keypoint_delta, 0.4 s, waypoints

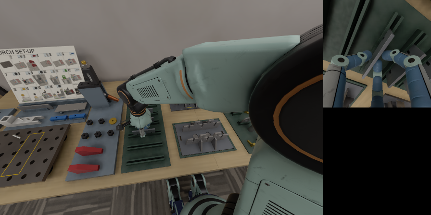R -89 479 259, 0 100 1, -13 0 99, 15, tips 0 -19 147, 16 9 146, -7 5 147. Base. Camera 536, 0 77 64, 100 0 0

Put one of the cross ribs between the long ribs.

R500500500501500491499500507t500529482i466480473m533480468 B500500500
